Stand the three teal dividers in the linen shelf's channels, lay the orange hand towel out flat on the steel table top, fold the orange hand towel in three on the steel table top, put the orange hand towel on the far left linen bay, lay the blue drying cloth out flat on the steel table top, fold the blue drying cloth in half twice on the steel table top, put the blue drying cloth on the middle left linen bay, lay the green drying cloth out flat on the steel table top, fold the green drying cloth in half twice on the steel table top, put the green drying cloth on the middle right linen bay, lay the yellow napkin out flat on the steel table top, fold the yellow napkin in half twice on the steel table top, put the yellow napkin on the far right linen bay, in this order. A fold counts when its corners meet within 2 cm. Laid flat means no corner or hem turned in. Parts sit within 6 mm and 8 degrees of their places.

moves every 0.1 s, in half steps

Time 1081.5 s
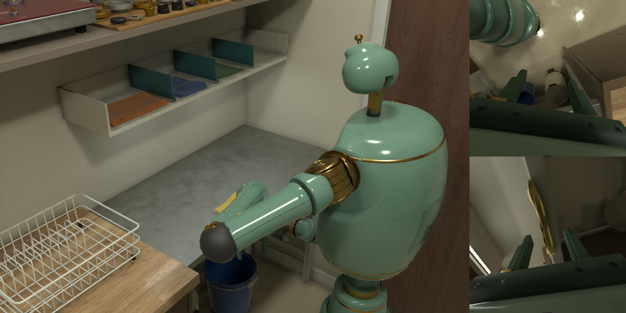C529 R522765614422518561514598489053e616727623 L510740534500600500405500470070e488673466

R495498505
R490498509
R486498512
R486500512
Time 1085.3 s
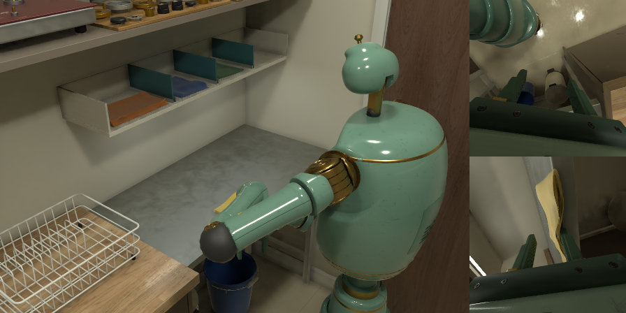C529 R513757621423522560517598486041e611723628 L510740534500600500405500470070e488673466

R500496500500500498500
R500498500500500498503
R500500500500500500500
R500498500500500500496
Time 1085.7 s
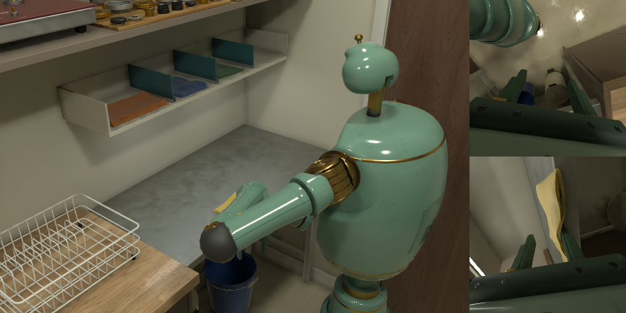C529 R513757621423523560518597486044e611723629 L510740534500600500405500470070e488673466

hold
hold
R502500500500500502506
hold
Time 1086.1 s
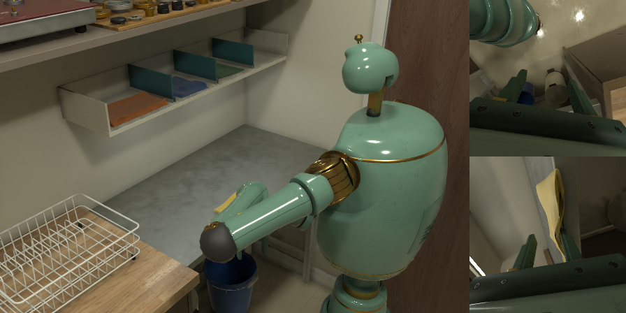C529 R513757621423523560518597486040e611723629 L510740534500600500405500470070e488673466

R500500500500500500500
hold
hold
R500500502498500499492
R499500502497500497482
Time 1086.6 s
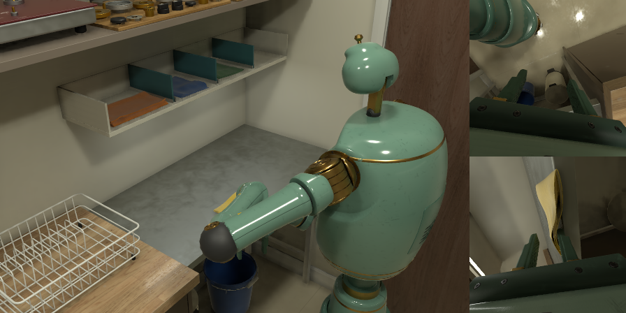C529 R513757621423523560518597486032e611723629 L510740534500600500405500470070e488673466

R499504502497500497500
R498506500497500497490
R500508500
R502510500500500500487
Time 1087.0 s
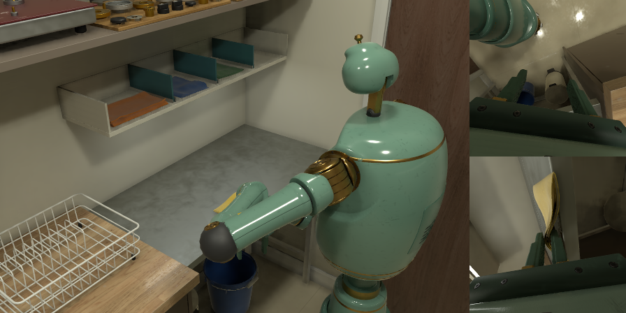C529 R512758621424526559521597484012e611723629 L510740534500600500405500470070e488673466

R503510497
R503508497
hold
hold
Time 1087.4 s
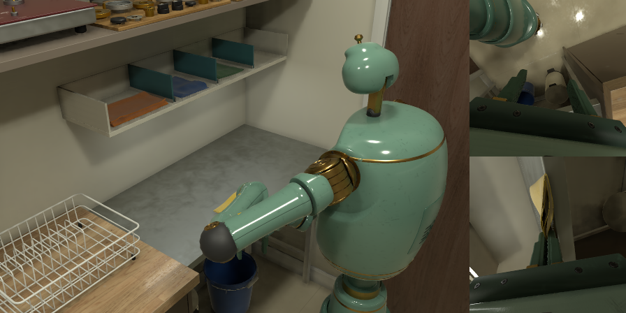C529 R513760621424526559520597484003e611723628 L510740534500600500405500470070e488673466

hold
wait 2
R499494502500500498500
R497486503
R495478505498500499500
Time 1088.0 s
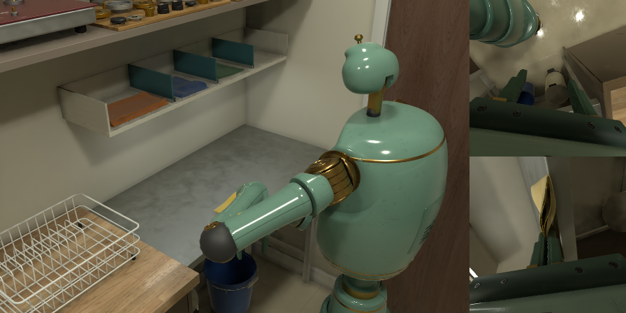C529 R513759621424527559521596484003e611723629 L510740534500600500405500470070e488673466

R493472506498500499500
R492468508499500496500
R490464509e489490515
R487464507498500499500
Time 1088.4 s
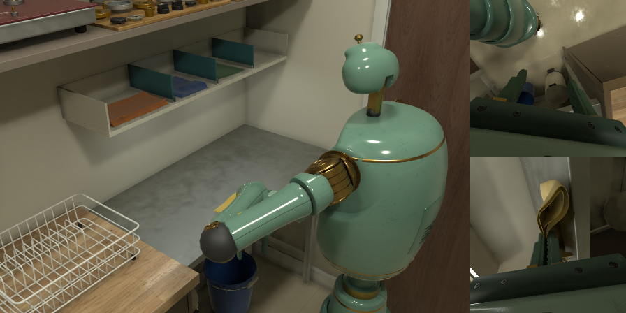C529 R511752623424529559523596483003e610722632 L510740534500600500405500470070e488673466

R484464510
R485466512500500500500
R485466512
R486464512
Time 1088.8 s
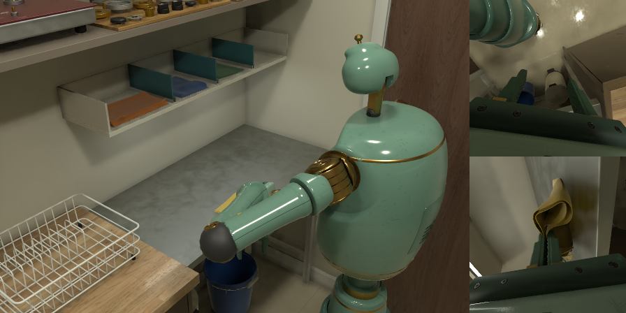C529 R508746625425530559523596482003e608720634 L510740534500600500405500470070e488673466

R488462511
R492462510500500502500
R494460508
R494460508503500503500e490488511
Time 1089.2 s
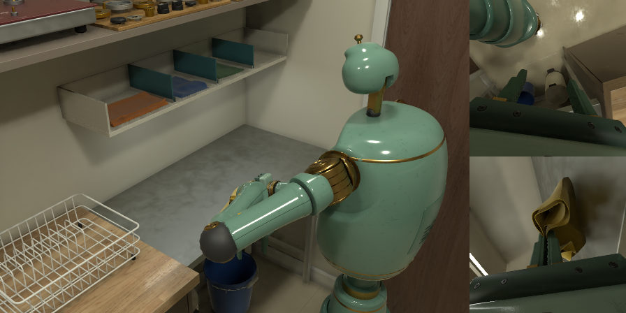C529 R505738627424529559523596482003e607718636 L510740534500600500405500470070e488673466

R492462508
R494460508503500503500
R497458505
R497462505502500501500
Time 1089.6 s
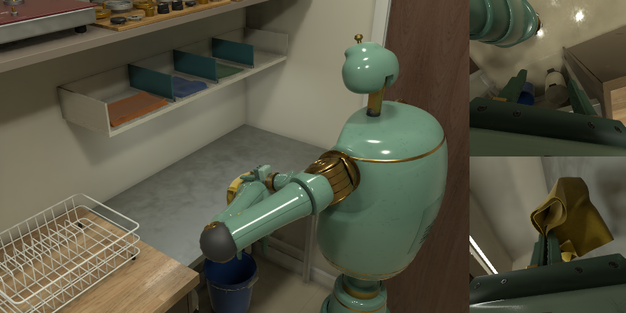C529 R504728629424526559521596484003e605716638 L510740534500600500405500470070e488673466

R495466505503500503500
R497474503
R498480500
R500490500
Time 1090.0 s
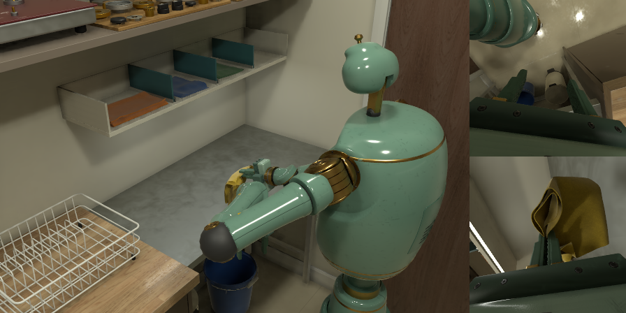C529 R503722630423525559520597485003e604715638 L510740534500600500405500470070e488673466

hold
hold
hold
hold
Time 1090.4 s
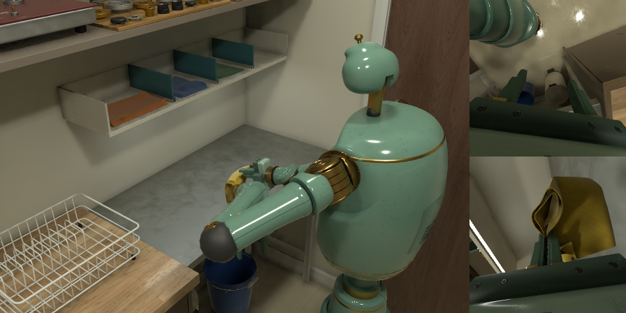C529 R503722630423524559519597485003e604715638 L510740534500600500405500470070e488673466

hold
hold
hold
hold
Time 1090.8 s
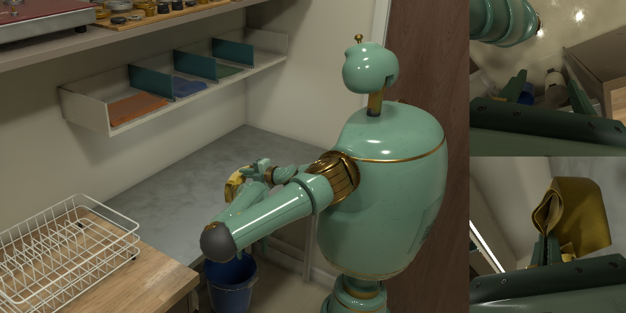C529 R503722630423524559519597485003e604715638 L510740534500600500405500470070e488673466

hold
hold
hold
hold
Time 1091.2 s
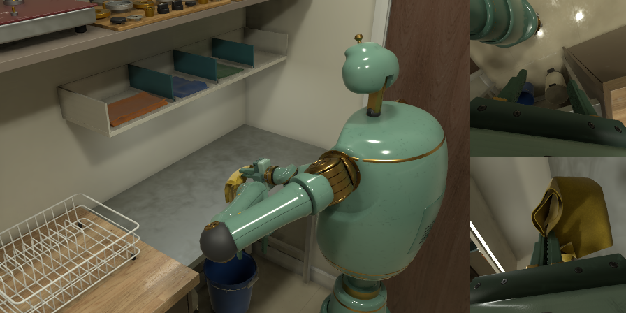C529 R503722630423524559519597485003e604715638 L510740534500600500405500470070e488673466

hold
hold
hold
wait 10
R503486503
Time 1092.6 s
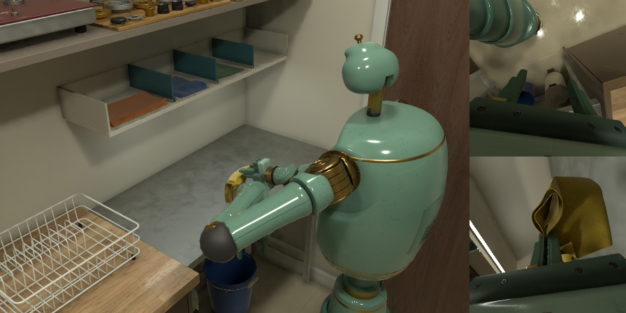C529 R503722630423524559519597485003e604715638 L510740534500600500405500470070e488673466

R508472506
R511458510e500490515
R512450514e501488518
R515442519500500502500e503488520
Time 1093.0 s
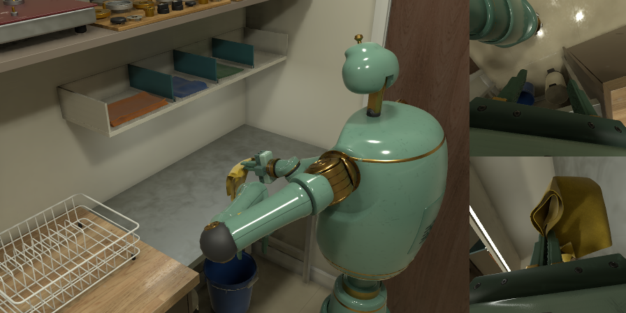C529 R505714632423525559520597485003e605714641 L510740534500600500405500470070e488673466

R518436522e505488519
R521434524502502501500e504486517
R521434524
R521436524
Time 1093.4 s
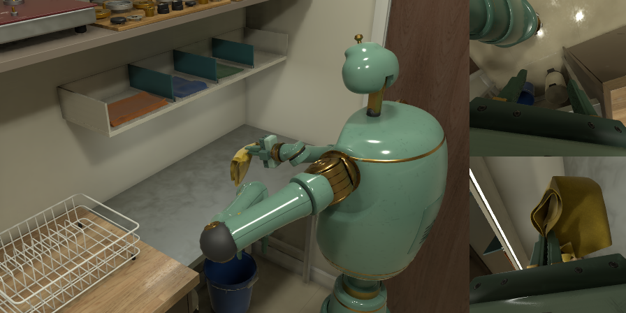C529 R509700637423523560519597486003e606711645 L510740534500600500405500470070e488673466

R523438525500500502500
R526438528
R528440530502500501500
R528438530e509478527
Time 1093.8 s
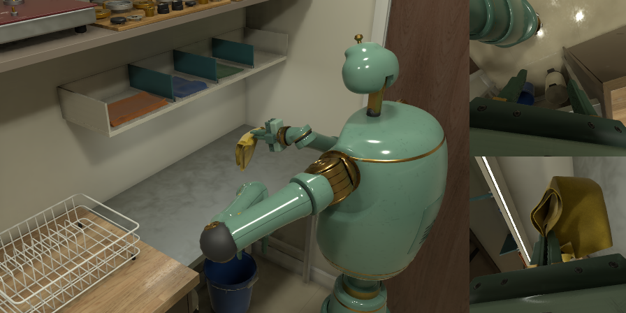C529 R513688642423523560518597486003e608708649 L510740534500600500405500470070e488673466

R526440530500500502500e507476527
R529440532500502502500e508478523
R530440529
R533442531502500501500
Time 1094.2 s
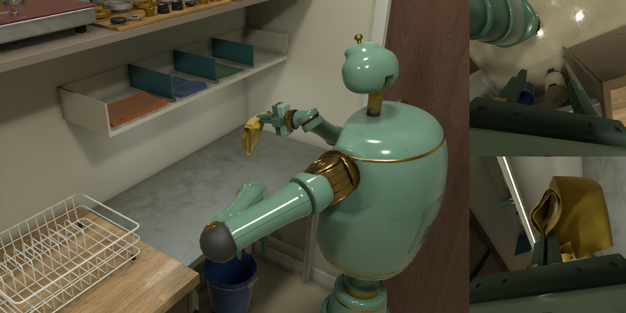C529 R520674649423522560517598487003e609702655 L510740534500600500405500470070e488673466

R536444534
R536444536500500502500
R537446538
R537448538502502501500
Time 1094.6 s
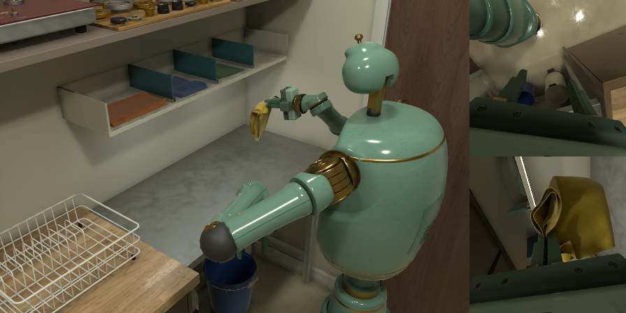C529 R528662657422520560516598488003e613697660 L510740534500600500405500470070e488673466

R537446538503502503500
R539446538
R541446539500500502500
R541448539
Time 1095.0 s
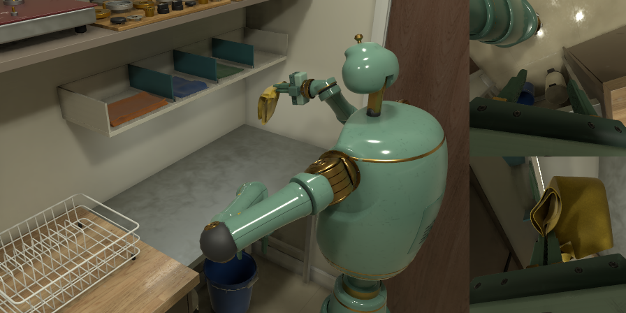C529 R536650666422518560514598489003e620690666 L510740534500600500405500470070e488673466

R539452540502500501500
R539454538
R539456538
R539456540500500502500
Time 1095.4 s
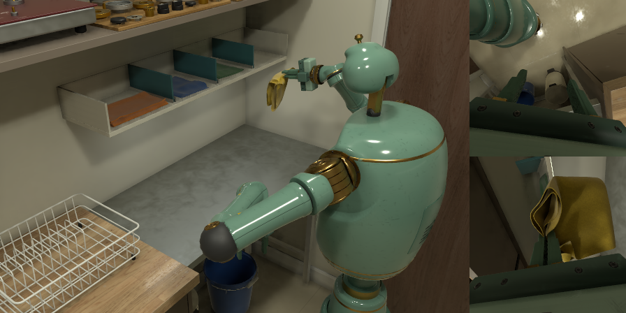C529 R544641674422517561514598490003e629683670 L510740534500600500405500470070e488673466

R541456539
R545458538500500502500
R545458538502500501500
R545458538502500501500
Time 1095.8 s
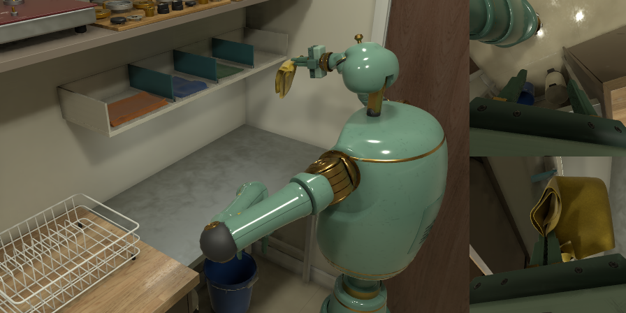C529 R552632682422516560513599490003e640676671 L510740534500600500405500470070e488673466

R545460540
R548462541500500502500
R549466539e534492495
R547468538500502502500e526496495
